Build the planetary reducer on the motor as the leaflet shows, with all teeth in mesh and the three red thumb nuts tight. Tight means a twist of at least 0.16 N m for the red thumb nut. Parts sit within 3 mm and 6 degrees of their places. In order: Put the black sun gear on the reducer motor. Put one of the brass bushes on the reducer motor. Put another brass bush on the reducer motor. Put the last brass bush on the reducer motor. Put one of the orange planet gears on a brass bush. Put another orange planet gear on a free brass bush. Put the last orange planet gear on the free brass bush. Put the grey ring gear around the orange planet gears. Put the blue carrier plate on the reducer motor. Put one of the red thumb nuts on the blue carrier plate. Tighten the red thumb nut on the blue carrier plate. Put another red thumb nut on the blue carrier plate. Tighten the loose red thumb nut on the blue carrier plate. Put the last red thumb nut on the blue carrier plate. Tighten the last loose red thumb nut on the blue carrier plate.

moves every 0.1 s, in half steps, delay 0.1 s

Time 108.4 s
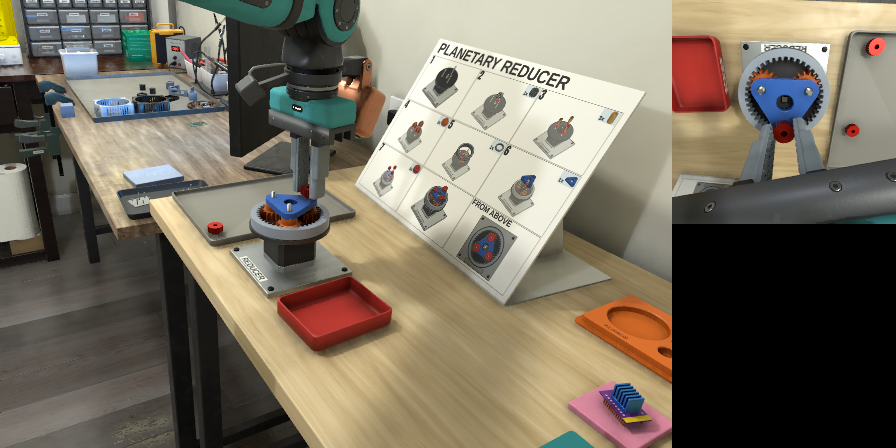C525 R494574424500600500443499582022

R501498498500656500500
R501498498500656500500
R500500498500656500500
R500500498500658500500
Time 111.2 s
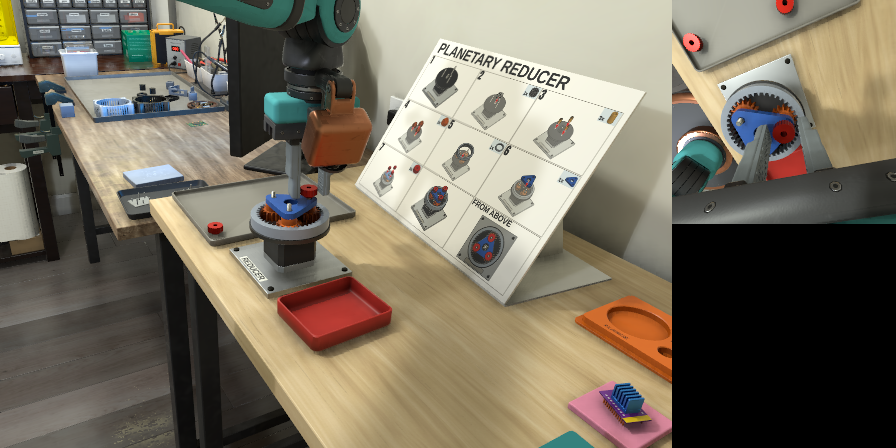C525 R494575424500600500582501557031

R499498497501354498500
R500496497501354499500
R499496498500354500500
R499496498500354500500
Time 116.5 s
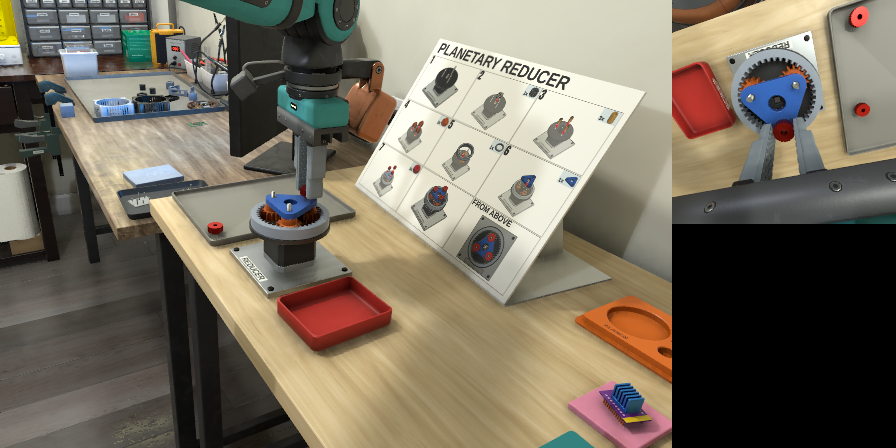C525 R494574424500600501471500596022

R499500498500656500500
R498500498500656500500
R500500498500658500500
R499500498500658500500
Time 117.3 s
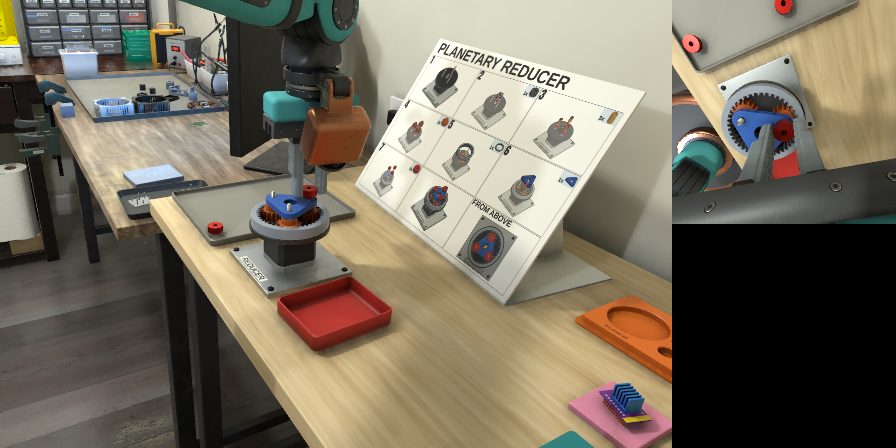C525 R494574424500600500598500519022

R498500498500632500500
R500500498500586500500
hold
R499500498500516500500
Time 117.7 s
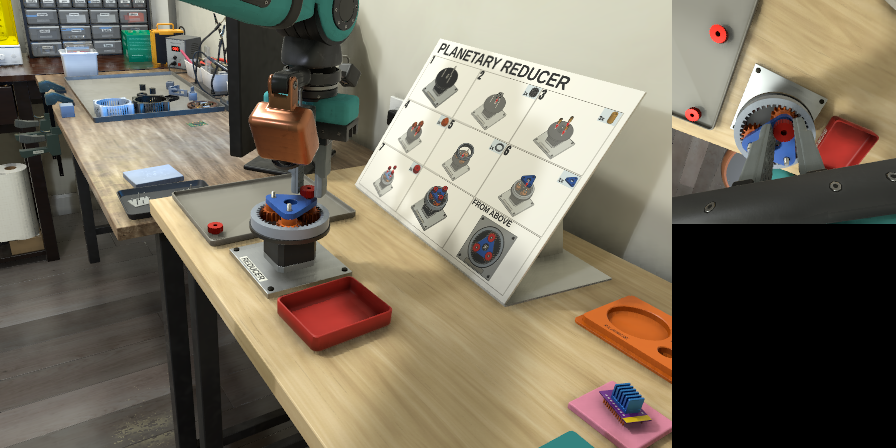C525 R494574424500600500593500463022

hold
hold
hold
hold
R499500498500498500514
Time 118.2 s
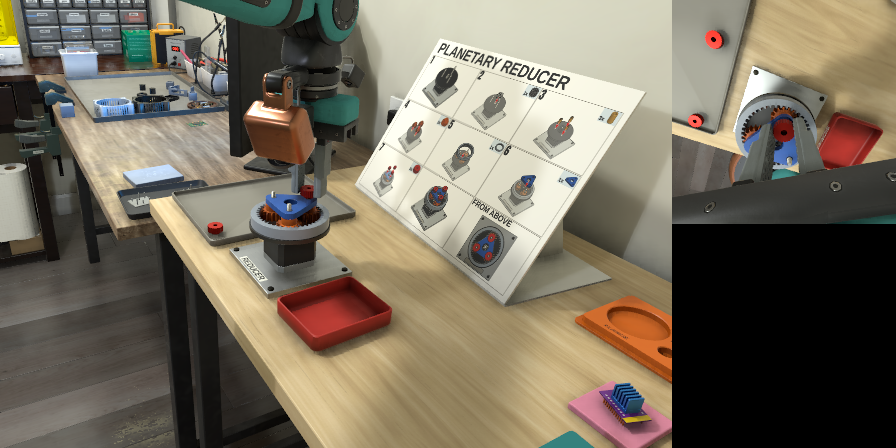C525 R494574424500600500592499460022

R499500498500498500508
hold
hold
R499496498500474500500
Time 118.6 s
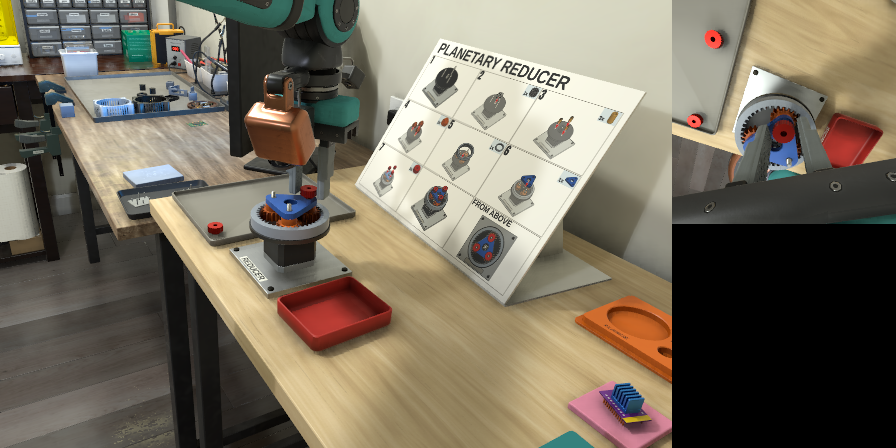C525 R494575424500600499592500461030

R499496498501430502500
R499496498501386502500
R499498498500360500500
R499498496500348500500
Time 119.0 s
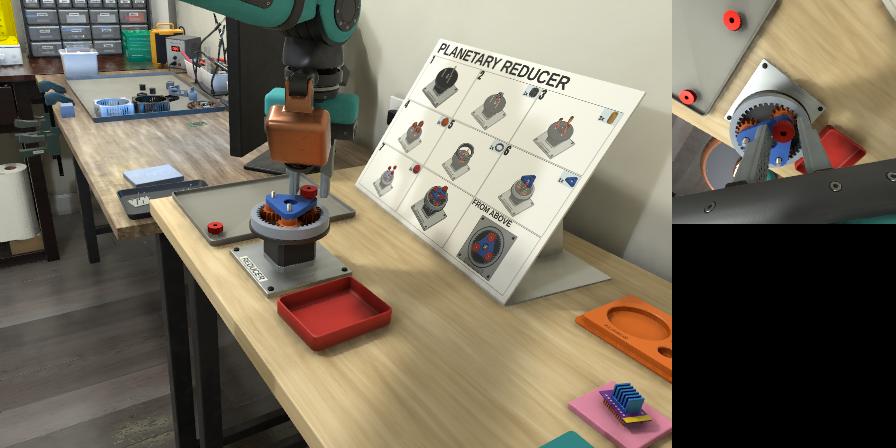C525 R494574424500600500600500506030

R498498498500344500500
R499498498500344500500
R498498499502344501500
R498498499503344500500
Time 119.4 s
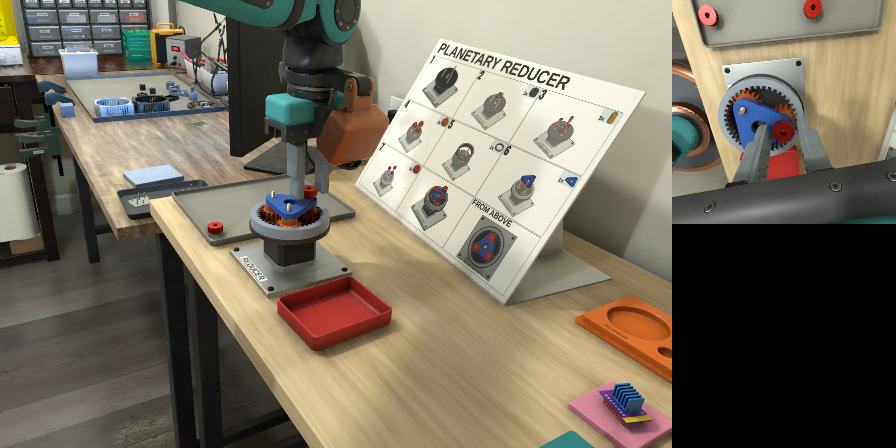C525 R494575424500600499563501578030

R497496497502344499500
R498496496502344499500
R499496498500344500500
R500496498500342500500
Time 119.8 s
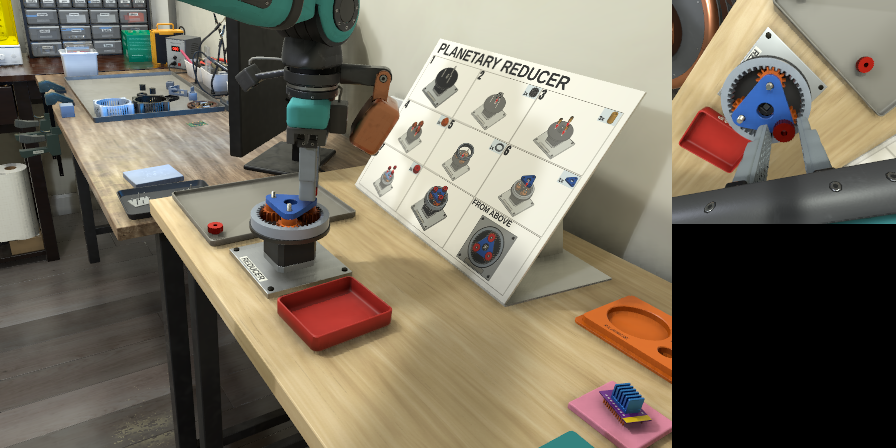C525 R494574424500600500484500599030

R500498498500342500500
R499496497500342500500
R498496496502344501500
R497498497501344501500
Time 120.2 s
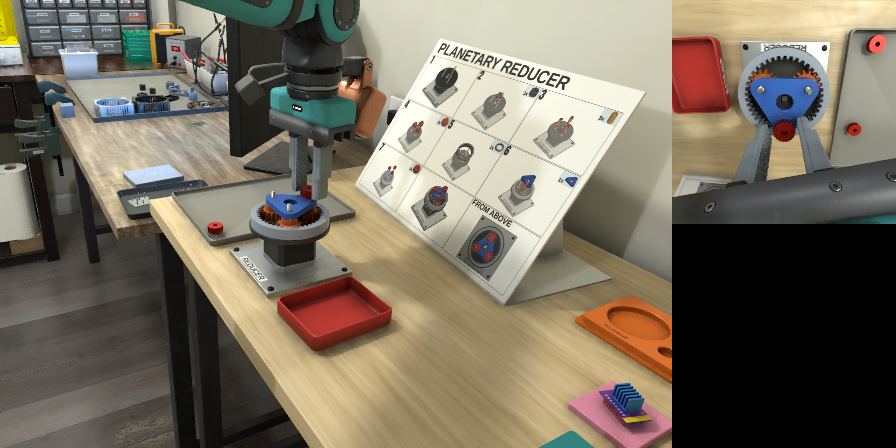C525 R494574424500600500416500554030

R498498497501344502500
R499498498500344500500
R498498498500344500500
R498498498500344500500
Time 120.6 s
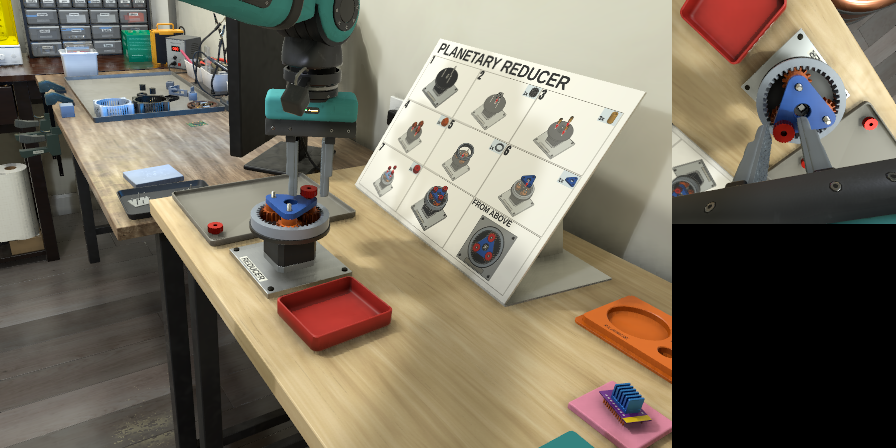C525 R494574424500600500403500474030

R499498498500344500500
R499498497500344500500
R500498497500344500500
R500496497500344500500
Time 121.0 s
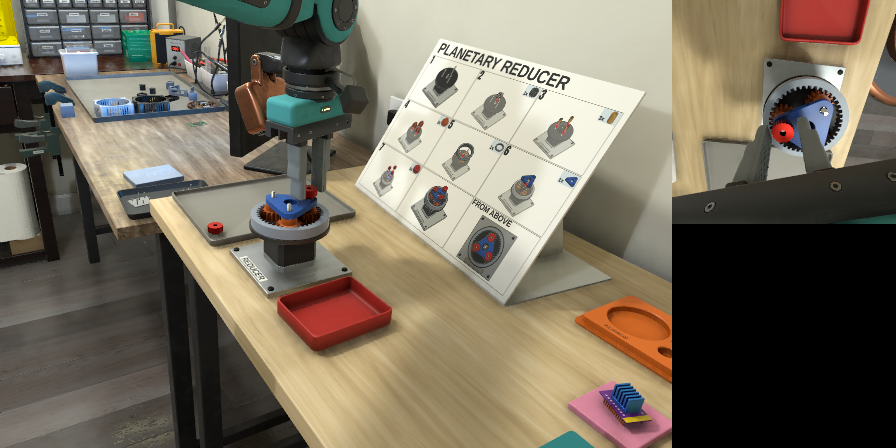C525 R494574424500600500455500411030

R499496498500344500500
R500496500500344500500
R500498500500342500500
R500498498500368500500
